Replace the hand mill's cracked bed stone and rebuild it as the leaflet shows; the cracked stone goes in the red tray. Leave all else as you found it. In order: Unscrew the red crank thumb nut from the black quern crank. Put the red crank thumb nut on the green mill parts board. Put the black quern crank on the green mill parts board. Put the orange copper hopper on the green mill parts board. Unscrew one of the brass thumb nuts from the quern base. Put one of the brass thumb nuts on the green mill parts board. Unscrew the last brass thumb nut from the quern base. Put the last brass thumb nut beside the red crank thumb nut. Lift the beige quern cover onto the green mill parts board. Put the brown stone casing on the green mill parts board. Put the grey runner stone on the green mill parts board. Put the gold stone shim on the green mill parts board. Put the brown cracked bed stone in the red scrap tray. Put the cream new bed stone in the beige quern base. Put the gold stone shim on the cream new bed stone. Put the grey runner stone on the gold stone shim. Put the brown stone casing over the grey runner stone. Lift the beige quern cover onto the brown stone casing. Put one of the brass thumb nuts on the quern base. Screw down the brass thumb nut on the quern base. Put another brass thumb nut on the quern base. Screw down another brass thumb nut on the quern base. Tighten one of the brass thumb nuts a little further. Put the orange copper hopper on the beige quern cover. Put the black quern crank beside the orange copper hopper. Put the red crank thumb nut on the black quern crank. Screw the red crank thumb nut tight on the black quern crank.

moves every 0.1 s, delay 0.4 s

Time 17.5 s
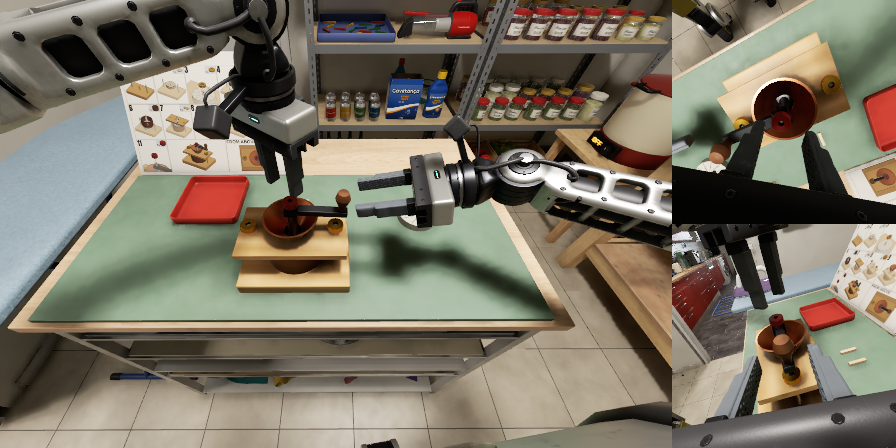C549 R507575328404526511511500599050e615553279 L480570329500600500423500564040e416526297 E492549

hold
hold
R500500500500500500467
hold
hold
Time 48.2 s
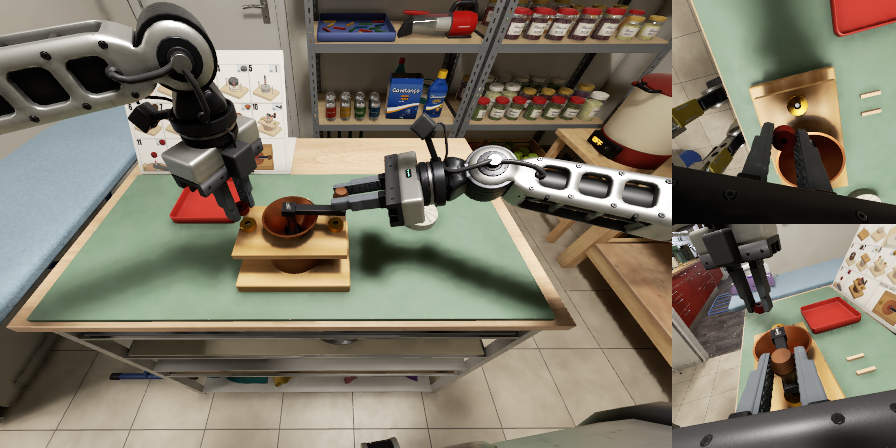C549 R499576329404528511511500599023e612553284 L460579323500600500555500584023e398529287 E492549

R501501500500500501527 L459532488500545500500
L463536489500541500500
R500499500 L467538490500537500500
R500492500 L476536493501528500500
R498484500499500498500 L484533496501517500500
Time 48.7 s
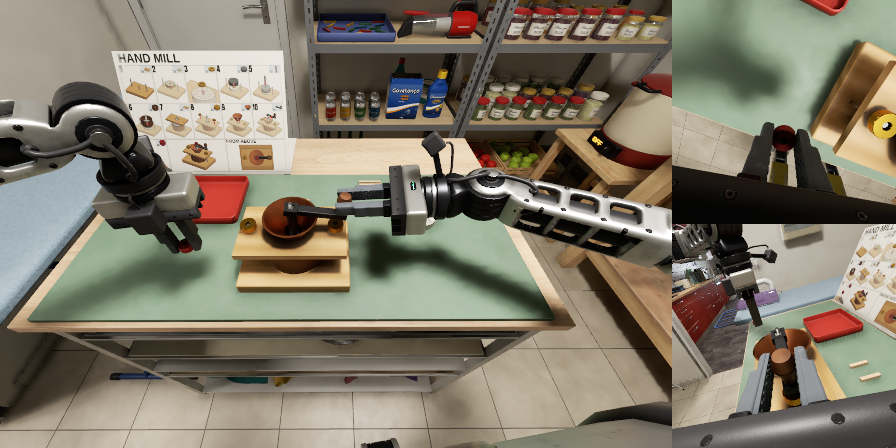C549 R500578329402516510511501599023e612560280 L434596316500600500600500500023e379536266 E492549

R494484500498499492500 L492526498500508500500
R490489500498499486494 L498517500500503500500
R487494499498498480500e491464526 L500509500
R485497499497498476500e483464530
R484501500497498473500
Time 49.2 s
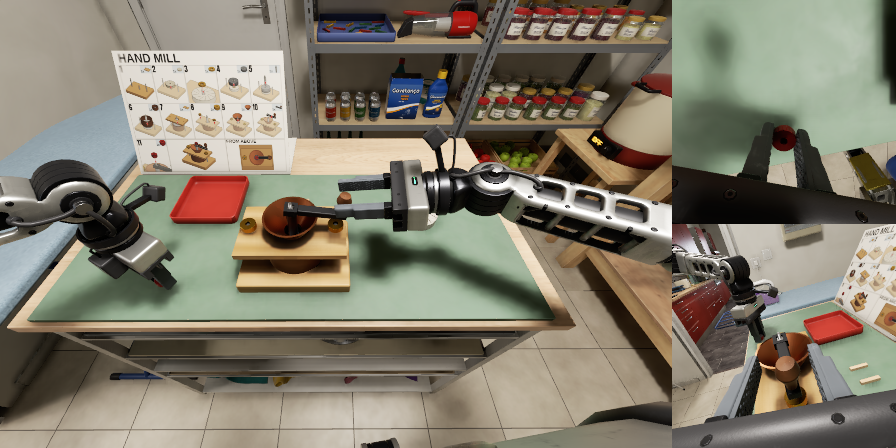C549 R500574329402519510510501599050e612555284 L420615312500600500587500451023e376542258 E492549

R485503501498498472500
R486503501499498471500
R486503500499498471500
R485504500499498472500
R485504500500498472500
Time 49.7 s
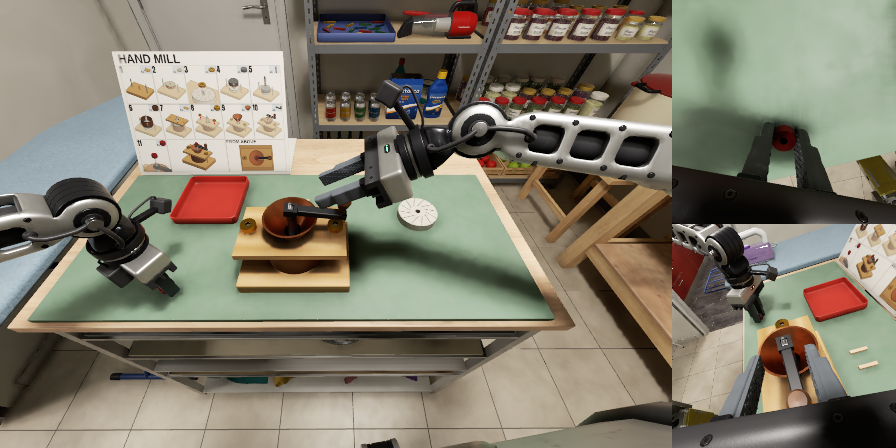C549 R492572328418557504507502600044e601536300 L420618312500600500586500450023e376543258 E492549

R487504500500497473500
R489503500501497475500e446475510
R491502500501498481500
R494501500501499487500
R497501500500499493500
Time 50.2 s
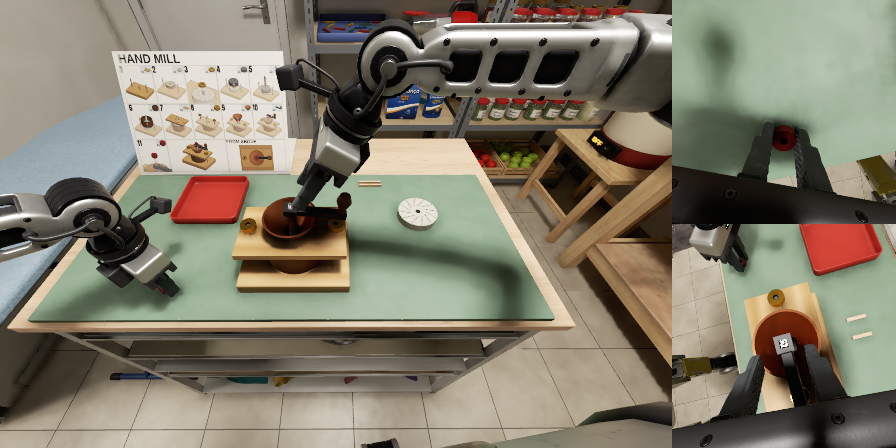C549 R484574329459591501503501600044e574520313 L420618312500600500586500450023e376543258 E492549

hold
hold
hold
hold
hold
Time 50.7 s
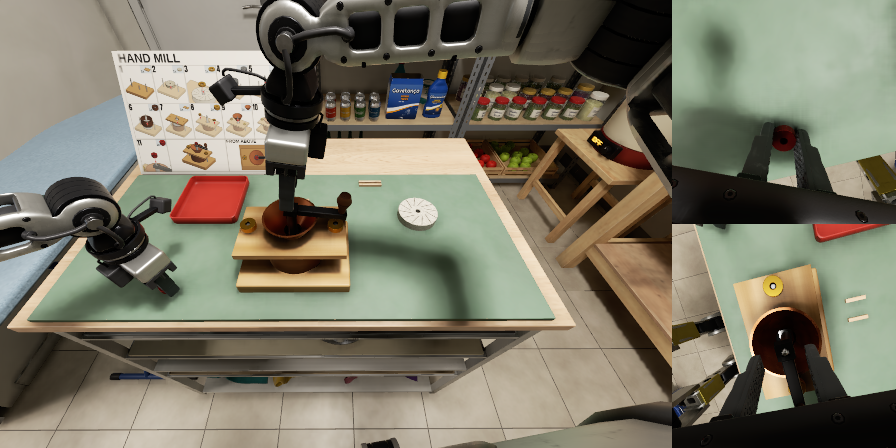C549 R481575329484599500500500600044e560514315 L420618312500600500586500450023e376542258 E492549

R500501500
hold
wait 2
R500508501 L500501500500500500518
R500516501
R500519500
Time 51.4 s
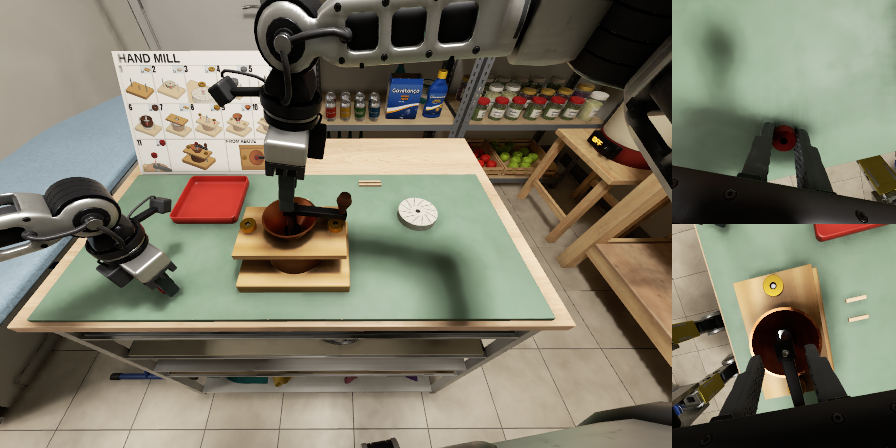C549 R481575329484599500500500600044e560515315 L420618312500600500586500450023e376542258 E492549

R500517500
R500510500
hold
R500500500
R500500500500500500471
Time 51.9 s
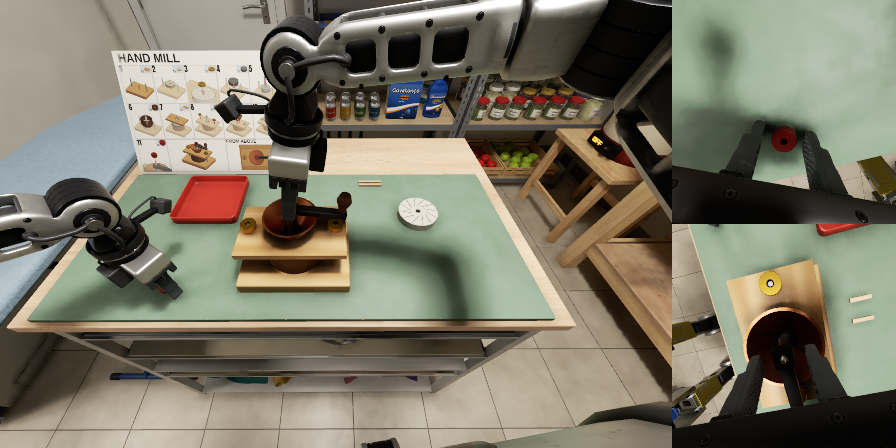C549 R481582329484599500500500600044e560517315 L420618312500600500586500450041e376543258 E492549

hold
hold
hold
hold
hold
R500500500500500499490
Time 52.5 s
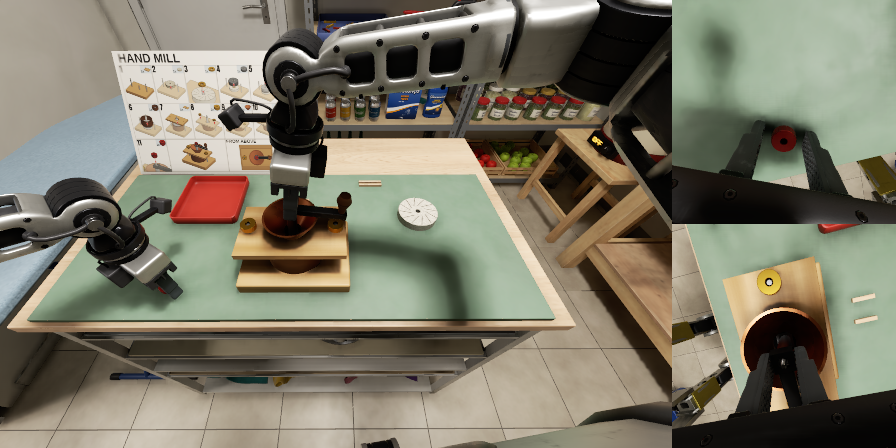C549 R481583329484599500500500600021e560519316 L420618312500600500586500450041e376543258 E492549

R499500500500500497500
R499500500500500496500
R499499500500500496500
R500499500500500497500
R500500500500500497500
R499500500500500496500
R499499500500500496500
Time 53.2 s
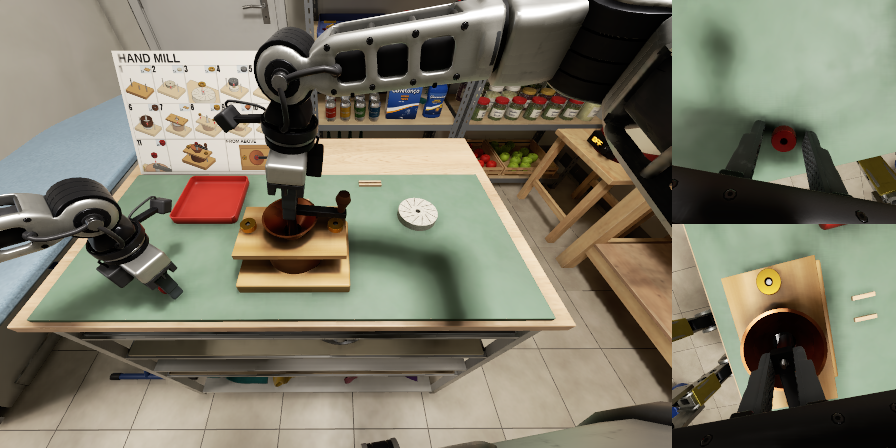C549 R481583329489599500500500600021e557518316 L420618312500600500586500450041e376543258 E492549

R499499500500500496500
R500500500500500497500
R500500500500500497500
R500499500500500497500
R499494500500500497500
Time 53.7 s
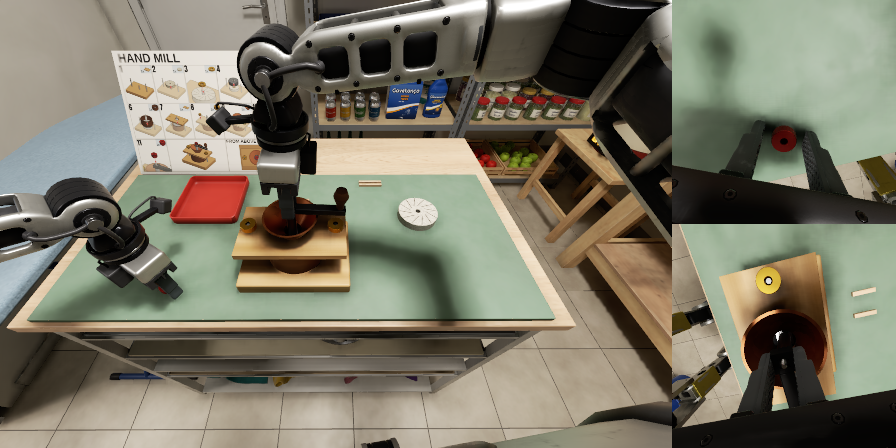C549 R480583329495600500500500600021e553517315 L420618312500600500586500450041e376543258 E492549

R500489499
R500486500
R502485500 L500498500
R508485501 L500490500
R517487501 L502479500500501500500
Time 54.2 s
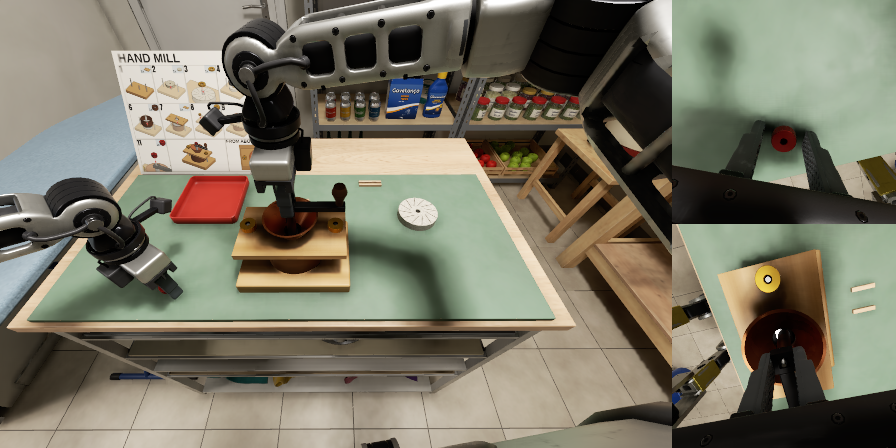C549 R480581329500600500500500600021e550515315 L420618312500600500586500450041e376543258 E492549

R531496502 L507466502500507500500
R543506504 L513458504500514500500e503484509
R549515504e544502495 L522455507499523500500
R549520504e544506493 L530457509499532500540
R548523504e541511492 L536461511500538500540
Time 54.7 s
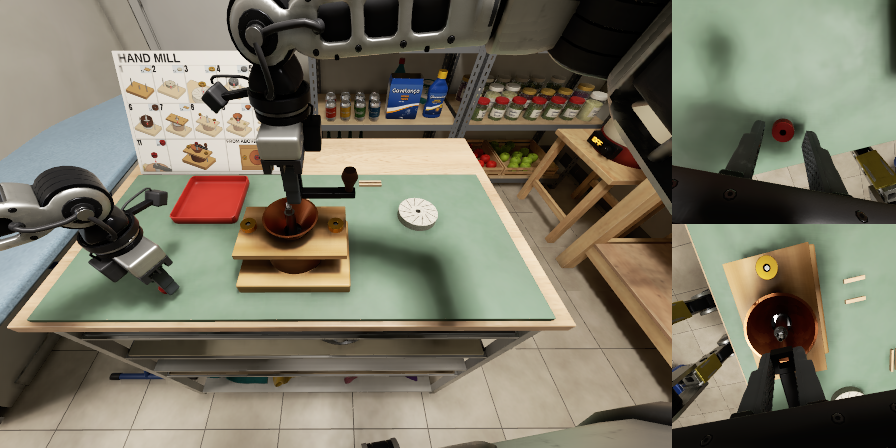C549 R488575330500600500500500600021e558512314 L421609312500600501584500446041e376540258 E492549

R547526504e540513490 L540465512500542500540
R547528504 L543469513500546500529
R546529503 L545473513500548500500
R544530503 L546477514500550500500
R543531504 L548480515500551500500
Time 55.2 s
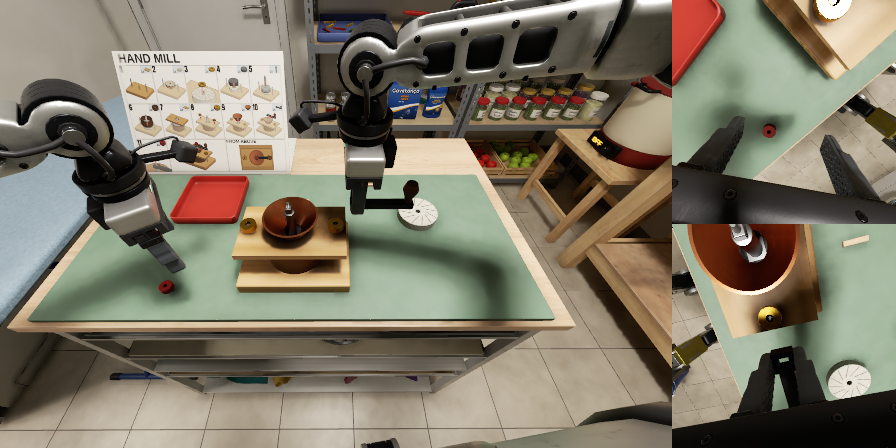C549 R514586331500600500500500600021e582517310 L438587317500600500538500407102e382531271 E492549

R541534503 L549486515500552500500
R538536503 L548492514500552500500
R530535503 L544503513500548500500
R521532502e508510494 L538513512500541499500
R511525501 L524518508500527499500
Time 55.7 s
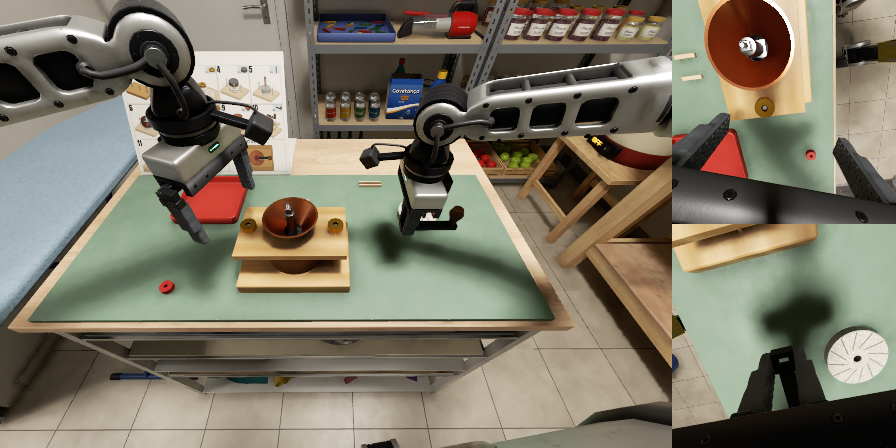C549 R538603333500600499500501600021e599526301 L463575324500600500447500415110e401527289 E492549

R503516500 L510518503501513500500
R500507500 L502511501501504500500
R500502500 L501504499
hold
L500500500
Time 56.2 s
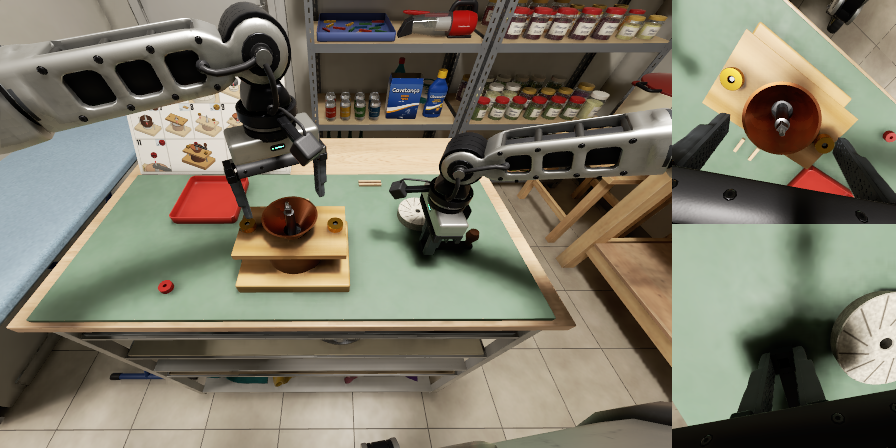C549 R547618334500600500500500600021e602532299 L480581329500600500407500462110e415530297 E492549

hold
hold
R500501500500500500523 L500507500
L500514500
L500517500
L499515500
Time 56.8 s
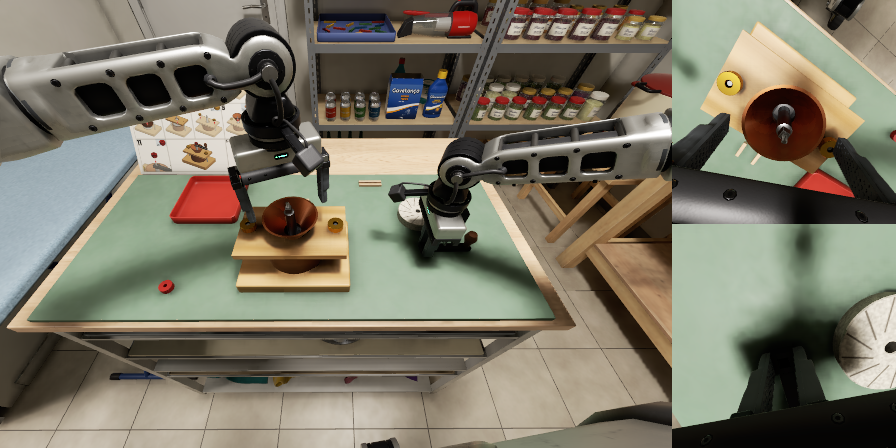C549 R548618334500600500500500600021e602532299 L480582329500600500407500463110e416531297 E492549

L500509500
hold
hold
L500500500500500500477
hold
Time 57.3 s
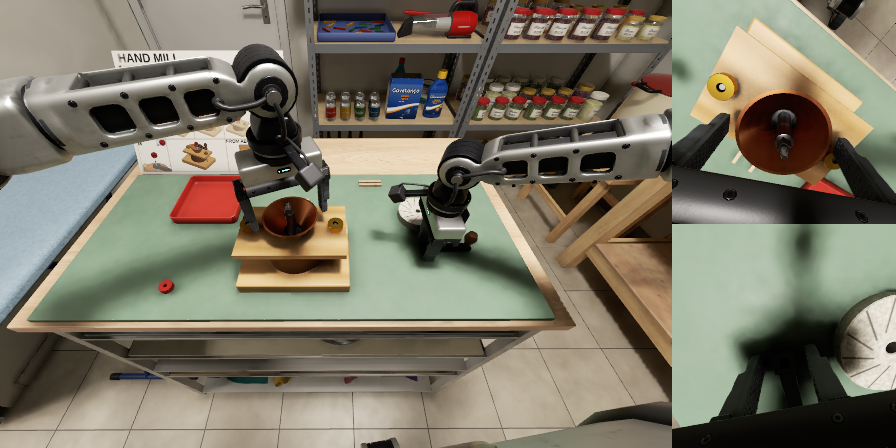C549 R548619334500600500500500600044e602532299 L480589329500600500407500463110e415534297 E492549

hold
hold
hold
L500500500500500500490
hold
